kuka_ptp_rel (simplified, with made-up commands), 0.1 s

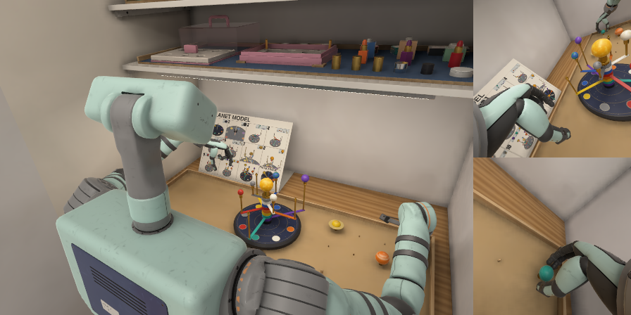R joints 38 34 -1 72 44 -86 47, 611 -409 37, 0 0 -100, 94 -34 0, 34, tips 13 16 105, 20 62 105, 6 62 106. L joints 46 50 -14 98 102 -101 40, 531 235 196, -9 -15 -99, -87 50 0, 32, tips 13 -9 105, 13 -69 105, 5 -36 63. Torso joints 301. Base. Camera -220 -345 737, 72 50 -48, 54 -84 -6

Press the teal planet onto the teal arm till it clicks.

R: PTP_REL {A1 0.09, A2 -0.06, A3 -0.08, A4 -0.20, A5 -0.11, A6 0.15, A7 -0.03}
R: GRIP(25.9)
R: SET_thumb({thumb_x 0.1, thumb_y 2.8, thumb_z 0.1})
R: SET_index({index_x 0.0, index_y -3.3, index_z 0.0})
R: SET_middle({middle_x 0.0, middle_y -4.3, middle_z 0.0})
